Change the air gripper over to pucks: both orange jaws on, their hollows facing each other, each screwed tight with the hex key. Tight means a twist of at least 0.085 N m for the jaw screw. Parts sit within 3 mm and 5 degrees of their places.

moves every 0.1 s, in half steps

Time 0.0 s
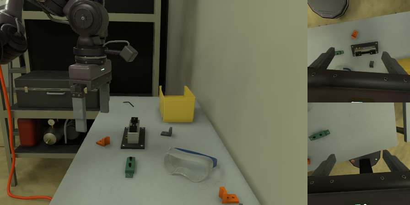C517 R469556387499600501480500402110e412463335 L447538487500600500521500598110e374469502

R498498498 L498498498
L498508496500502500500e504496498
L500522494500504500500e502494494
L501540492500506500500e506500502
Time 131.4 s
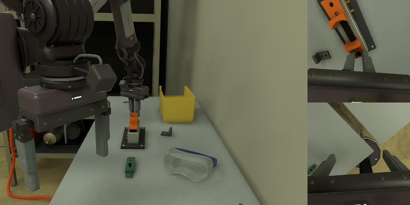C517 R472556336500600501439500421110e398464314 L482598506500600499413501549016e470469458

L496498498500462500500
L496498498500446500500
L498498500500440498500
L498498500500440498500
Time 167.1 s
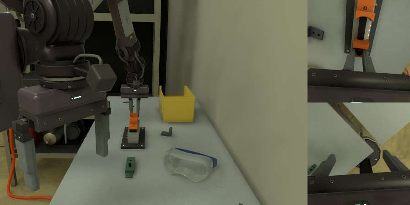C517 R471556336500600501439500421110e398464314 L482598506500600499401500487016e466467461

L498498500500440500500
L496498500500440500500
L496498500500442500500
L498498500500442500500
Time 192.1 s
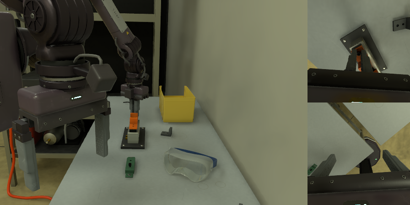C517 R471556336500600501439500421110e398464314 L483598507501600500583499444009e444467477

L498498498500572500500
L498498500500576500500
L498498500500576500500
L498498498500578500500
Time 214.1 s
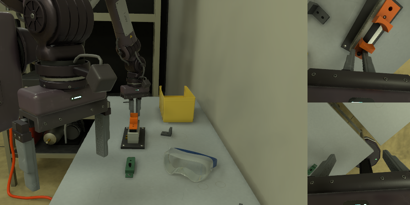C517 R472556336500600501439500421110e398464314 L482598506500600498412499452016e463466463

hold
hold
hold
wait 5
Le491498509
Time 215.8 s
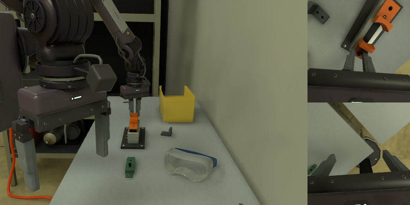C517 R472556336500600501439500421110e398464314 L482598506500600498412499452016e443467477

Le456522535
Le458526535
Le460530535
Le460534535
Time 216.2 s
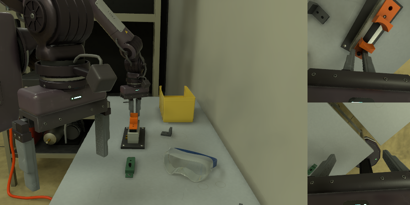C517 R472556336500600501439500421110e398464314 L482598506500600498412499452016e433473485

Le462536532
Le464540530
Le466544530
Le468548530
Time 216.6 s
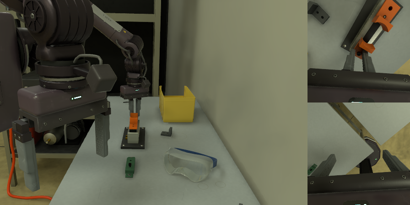C517 R471556336500600501439500421110e398464314 L482598506500600498412499452016e424481492

Le470550528
L498494500502500500508e477542519
L496486500
L496474498
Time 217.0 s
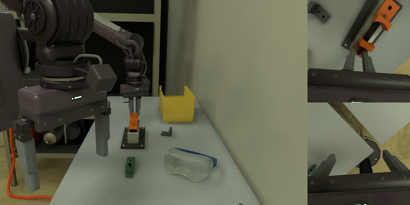C517 R471556336500600501439500421110e398464314 L482597506500600499412500452016e418489495

L498462498502500500500
L502462494502504500500e496494496
L509474481502512500500e500506504
L516488469500520500500
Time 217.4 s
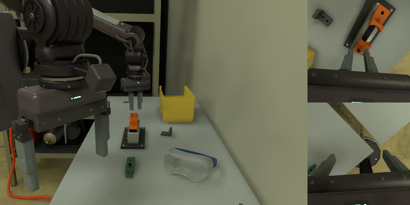C517 R471555336500600501439500421110e398464314 L484589503500600500409500457024e416487495

L520496463500524500500
L518498461500524500500
L515498459500524500500
L512496461500522500500
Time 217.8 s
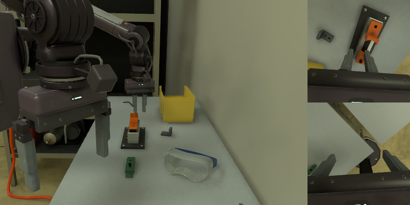C517 R472556336500600501439500421110e398463314 L488589495500600500403500475024e420487495

L510496469500518500500
L509496479500512498500
L501498490
L498498496500502500500
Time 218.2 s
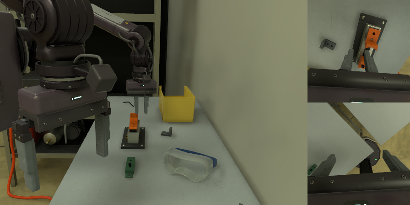C517 R472556336500600501439500421110e398463314 L490589491500600500402500482024e422486495

hold
L498498500
hold
hold
L495498488e500508504
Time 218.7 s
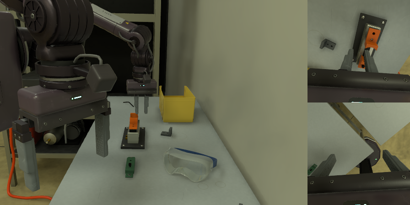C517 R472556336500600501439500421110e398463314 L490589491500600501402500483024e422486495

L494498472500502500500
L493500458500506500500
L493504450500506500500
L494504444500506500500
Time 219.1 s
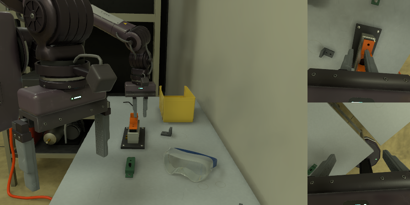C517 R471556336500600501439500421110e398463314 L489590481500600501401500486024e423487495

L494504440500508500500
L492504440500508500500
L492502438498506500500e518514507
L494500438498506498500
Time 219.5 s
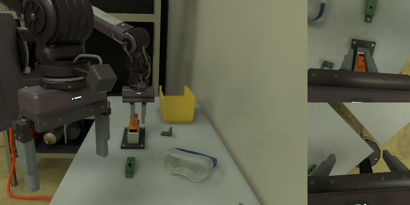C517 R472556336500600501439500421110e398464314 L488591467500600500400500492024e426489496

L494502440500508498500
L490508442500506500500
L490512444500504500500
L491518446
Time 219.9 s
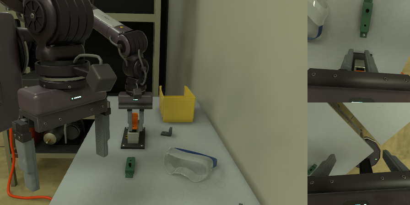C517 R472556336500600501439500421110e398464315 L487593455500600500400501496024e433492497

L489526449
L489528449
L489528449
L489526447
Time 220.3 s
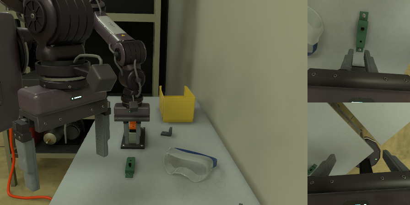C517 R472556336500600501439500421110e398464315 L485600443500600500400500496024e443496497

L491524446
L491520456
L492514468
L495508482
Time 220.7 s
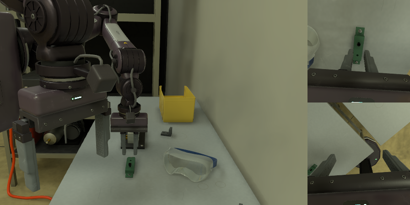C517 R472556336500600501439500421110e398464315 L484604435500600500400500496024e454502495

hold
L498498498
hold
hold
L498504498500502500497
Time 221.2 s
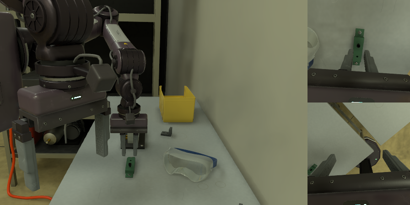C517 R471556336500600501439500421110e398464314 L483604434501600500400501496024e455503495

L500508496500502500507
L502514496
L502520496
L500522496
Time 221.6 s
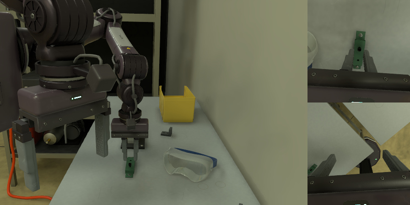C517 R472556336500600501439500421110e398464315 L484608433500600500400500497021e458505494

L498522496
L498518498
L498514500
hold
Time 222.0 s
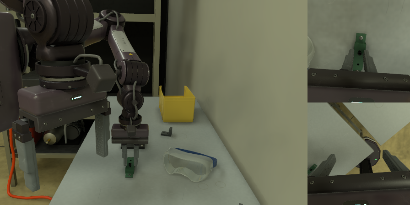C517 R472556336500600501439500421110e398464314 L484612433500600500400500497021e460506493

hold
hold
L496500498
L494504498
hold
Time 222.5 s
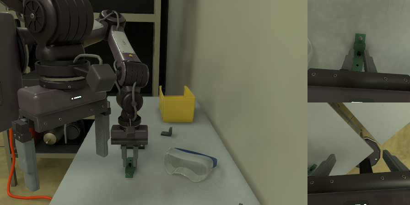C517 R472556336500600501439500421110e398464314 L484613433500600500400500497021e461507493

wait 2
L498498498500500500479
hold
L498498500
hold
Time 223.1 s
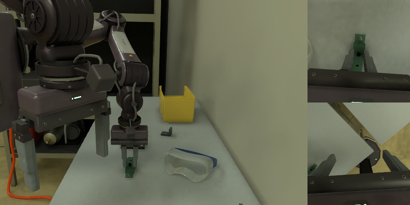C517 R472556336500600501439500421110e398464314 L484613433500600500400500497021e461507493

hold
hold
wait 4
L496496500
L496492498
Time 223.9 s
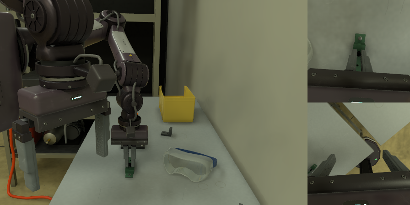C517 R472556336500600501439500421110e398464314 L484613433500600500400500497009e461506493

L498490498e496506504
L498488500
L498488502
L498488502
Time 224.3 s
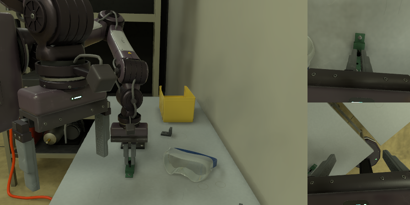C517 R472556336500600501439500421110e397464315 L484611433500600500400500497009e459507493

L498486500
L498486500
L498488500
L498488498
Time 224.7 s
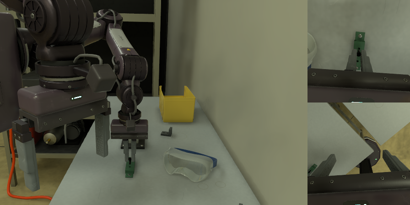C517 R472556336500600501439500421110e397464315 L484608433500600500400500497009e458506494

L496488498
L496490500
hold
hold
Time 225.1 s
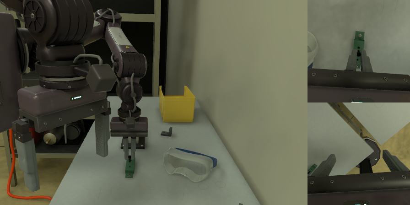C517 R471556336500600501439500421110e398464315 L484606433500600500400500497009e457505494

L499486508
L499474518
L496464526
L494456532
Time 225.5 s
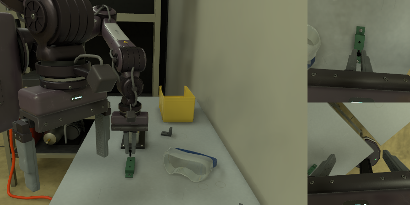C517 R472556336500600501439500421110e398464315 L484602436500600500400500497009e452501496

L494456538
L497462544
L497472550e442480506
L498482556
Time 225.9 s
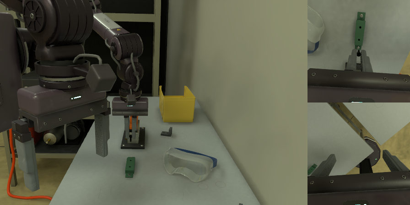C517 R471556336500600501439500421110e398464315 L483593446500600500400500497009e438495497

L498486558
L498486558
L498486558
L498486558500500500500
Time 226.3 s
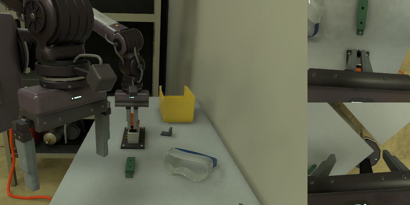C517 R472556336500600501439500421110e398464315 L484591459500600500400500497009e427490496

L498490558
L496496560
L496500562e480496499
L496504558
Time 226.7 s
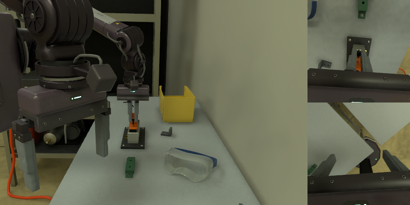C517 R472555336500600501439500421110e398464315 L483590473500600500400500497009e420488495

L497508542
L496512524
L497506510
L498500502
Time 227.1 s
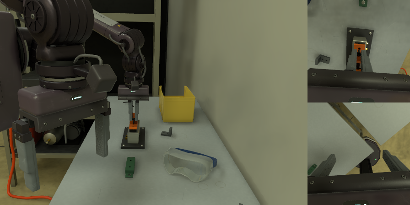C517 R471556336500600501439500421110e398463314 L483592479500600500400500497009e419488495

hold
hold
L496502498
L494506498
L494508498
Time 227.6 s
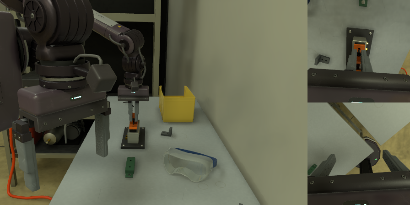C517 R471556336500600501439500421110e398463314 L483593479500600500400500497009e419488495

L494508498
hold
L496500500
hold
hold
